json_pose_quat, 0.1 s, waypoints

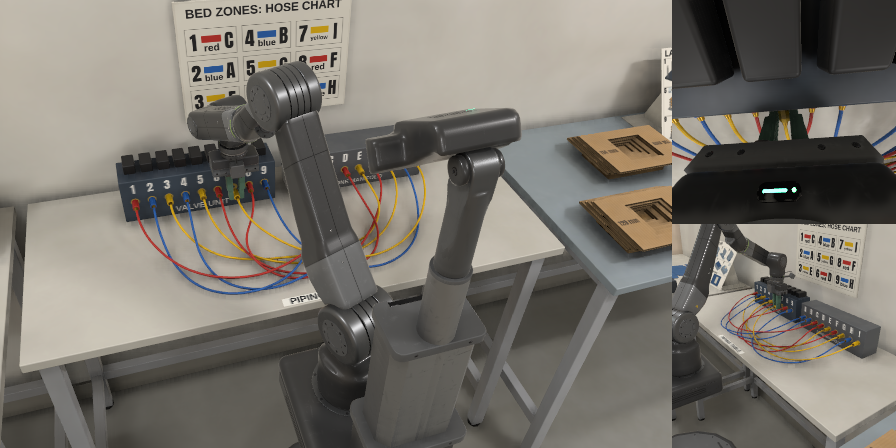R 595 121 65, 0 0 -100, 0 -100 0, 15. Base. Camera -611 331 1006, 71 -28 -65, -33 -94 6
{"arm": {"position": [0.595, 0.121, 0.065], "rotation": [0.000, 1.000, 0.001, -0.002], "gripper": 0.015}, "base": [0.000, 0.000, 0.000]}

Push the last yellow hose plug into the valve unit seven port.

{"arm": {"position": [0.616, 0.120, 0.065], "gripper": 0.000}}
